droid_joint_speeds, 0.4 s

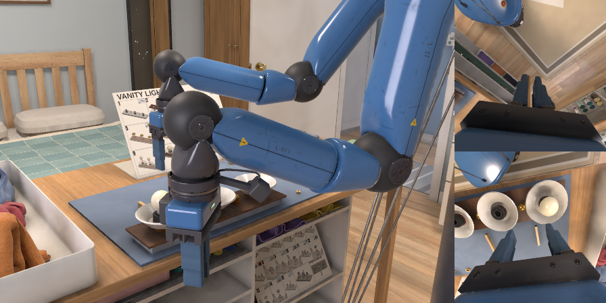R joints -25 30 74 0 -104 61, 560 13 982, 0 0 -100, 59 81 0, 62. L joints 35 2 112 0 -114 -36, 370 421 967, 0 -1 -100, 0 100 -1, 14. Torso joints 788. Base. Camera 199 927 1319, 23 -92 -31, -97 -24 0

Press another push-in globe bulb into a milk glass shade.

[0.46, -0.38, 0.49, 0.00, -0.11, -0.46, 0.34, 0.00, 0.00, 0.00, 0.00, 0.00, 0.00, 0.85, 0.000, 0.000, 0.000, 0.000]
